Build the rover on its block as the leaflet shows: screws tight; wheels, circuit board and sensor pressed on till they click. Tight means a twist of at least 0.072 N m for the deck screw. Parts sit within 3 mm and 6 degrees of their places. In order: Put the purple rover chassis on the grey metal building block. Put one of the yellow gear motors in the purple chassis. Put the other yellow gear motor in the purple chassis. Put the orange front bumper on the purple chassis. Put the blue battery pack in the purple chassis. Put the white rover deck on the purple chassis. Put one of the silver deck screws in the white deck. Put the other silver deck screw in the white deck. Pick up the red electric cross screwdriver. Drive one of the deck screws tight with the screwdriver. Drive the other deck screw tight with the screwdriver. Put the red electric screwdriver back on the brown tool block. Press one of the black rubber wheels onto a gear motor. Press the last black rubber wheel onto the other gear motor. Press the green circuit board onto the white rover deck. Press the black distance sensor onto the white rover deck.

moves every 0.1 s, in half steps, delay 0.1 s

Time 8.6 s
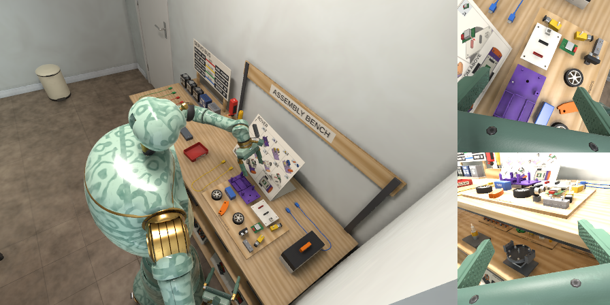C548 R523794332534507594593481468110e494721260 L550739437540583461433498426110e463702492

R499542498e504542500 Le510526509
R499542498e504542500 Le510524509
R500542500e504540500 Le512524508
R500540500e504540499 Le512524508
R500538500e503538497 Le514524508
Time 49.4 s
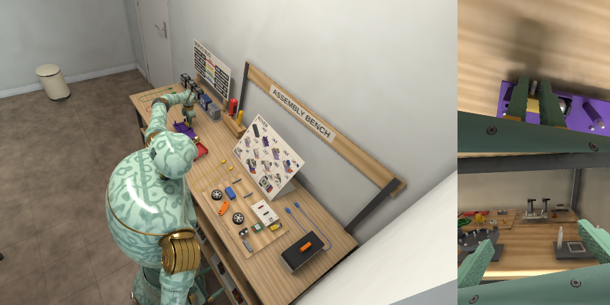C548 R516826336582507557557481420110e472761267 L453789569500600500556500417015e425708507

hold
hold
L503482501
L510462503
L526442501499494496500
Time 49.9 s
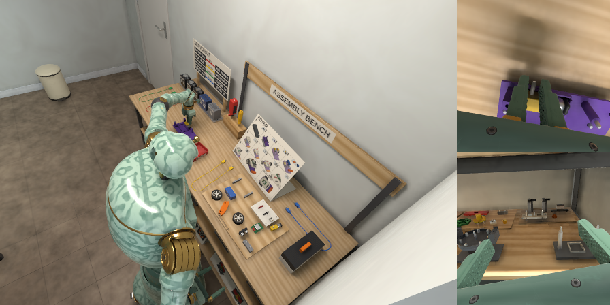C548 R516826336582507557557481420110e472761267 L454785569500600500556500417015e424707507

L546434491496488495500
L569446473496482495500
L588468455497478493500
L596480443499478492500
L593482436501478491504
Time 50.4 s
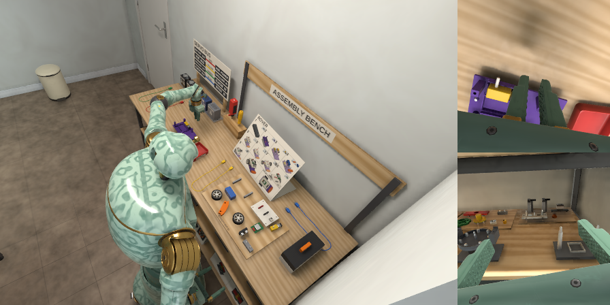C548 R516826336582507557557481420110e472761267 L473774561506600499568495427015e423704507

L589486431505476490500
L585488428505476490500
L584490424505476490500
L583492422505476490500
L577494418505476490500
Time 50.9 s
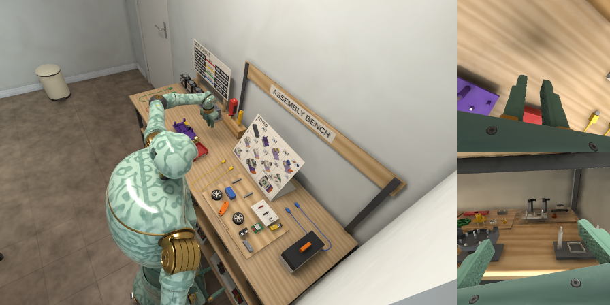C548 R516826336582507557557481420110e472761267 L496771541514599506582492443019e423704507

L575494417505474490500
L572496416502474488500
L571498414502476488500
L568498411500476489500e541502505
L567498409496474489500e551506504
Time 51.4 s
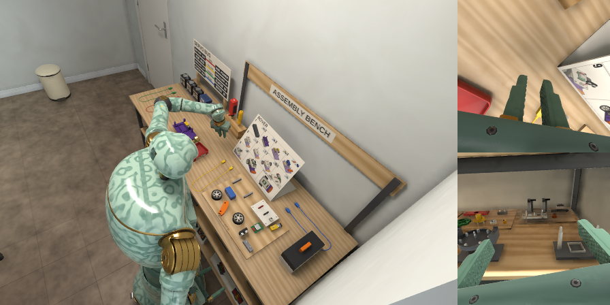C548 R516826336582507557557481420110e472761267 L515770518522597513592484463019e431705508

L565498408494476490500e555510502
L564502406492476490500
L567500407489478489500
L566500405486478491500
L563498404480478493500
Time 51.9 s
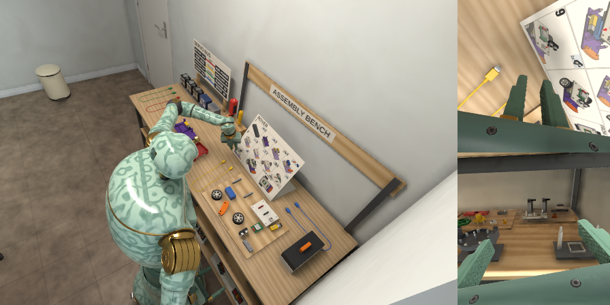C548 R516826336582507557557481420110e472761267 L532770493528595510595474486019e447709508

L563498404478480494500
L565500403476482492500
L564500402472484494500
L562500400470484495500
L561500399466484496500e560524472
